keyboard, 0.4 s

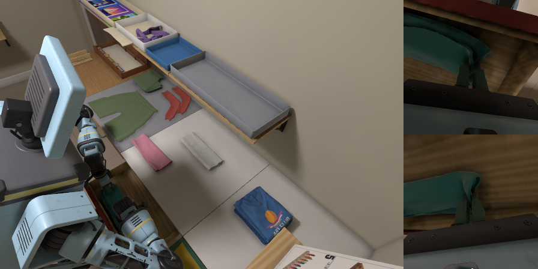R -313 1112 416, -14 98 11, 63 18 -75, 6. L -451 1112 578, 9 98 -16, -64 18 75, 8. Base. Camera 1831, 3 75 66, 100 -3 0

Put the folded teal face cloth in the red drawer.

R> a4 f28 s2 i2 l5 x2 L> a1 f28 s4 i4 l2 x4
